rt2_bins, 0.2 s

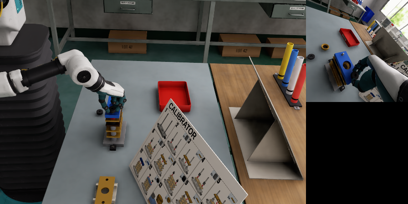R 447 -392 970, 1 0 -100, 89 46 0, 18, tips 15 29 124, 25 63 126, 6 62 125, -10 43 56, -22 42 51. Base. Camera 498 -1347 1683, 8 81 -58, 100 -8 3

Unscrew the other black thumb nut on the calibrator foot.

0 128 128 128 129 129 157 246 128 128 128 128 128 128 128 128 128 128 128 128 128 128 128 128 128 128
